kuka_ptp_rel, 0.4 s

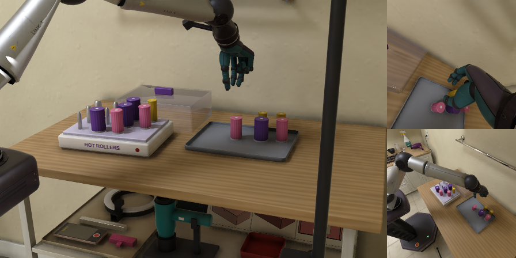R joints 28 49 -27 58 50 50 -52, 624 -398 151, 0 0 -100, 98 -22 0, 36, tips 15 22 124, 24 72 126, 6 72 125, -10 41 65, -22 39 59. Torso joints 595. Base. Camera -653 -699 488, 90 29 -34, 30 -95 -2

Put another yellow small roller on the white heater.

PTP_REL {A1 2.06, A2 10.10, A3 -5.08, A4 -12.26, A5 -1.97, A6 -1.36, A7 17.47}
GRIP(35.6)
